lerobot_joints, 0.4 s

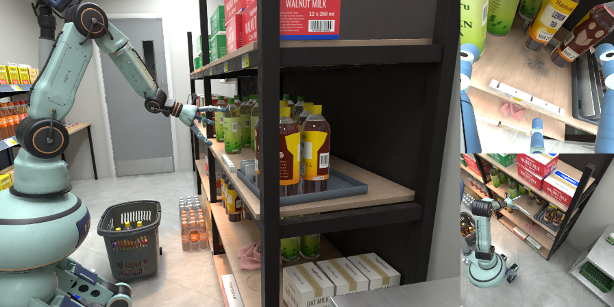R joints -31 12 124 56 -42 54, 535 184 1032, 90 -6 -44, -7 -100 0, 142, tips 0 -82 147, 71 41 147, -71 41 147. Torso joints 221. Base. Camera 292 -1009 1204, 24 94 -24, 97 -26 -4
{"j1.pos": -31.2, "j2.pos": 12.1, "j3.pos": 123.8, "j4.pos": 55.7, "j5.pos": -41.7, "j6.pos": 53.8, "grip.pos": 100, "thumb_x.pos": 0.0, "thumb_y.pos": -82.0, "thumb_z.pos": 146.6, "index_x.pos": 70.8, "index_y.pos": 40.8, "index_z.pos": 146.7, "middle_x.pos": -70.9, "middle_y.pos": 40.9, "middle_z.pos": 146.6, "t1.pos": 221.0, "forward.pos": 0.0, "left.pos": 0.0, "turn_left.pos": 0.0}

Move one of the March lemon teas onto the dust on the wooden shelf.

{"j1.pos": -22.6, "j2.pos": 23.8, "j3.pos": 105.3, "j4.pos": 50.7, "j5.pos": -33.5, "j6.pos": 51.9, "grip.pos": 100, "thumb_x.pos": 0.0, "thumb_y.pos": -81.8, "thumb_z.pos": 146.7, "index_x.pos": 70.7, "index_y.pos": 40.7, "index_z.pos": 146.8, "middle_x.pos": -70.7, "middle_y.pos": 40.7, "middle_z.pos": 146.8, "t1.pos": 221.0, "forward.pos": -0.2, "left.pos": 0.0, "turn_left.pos": 0.0}
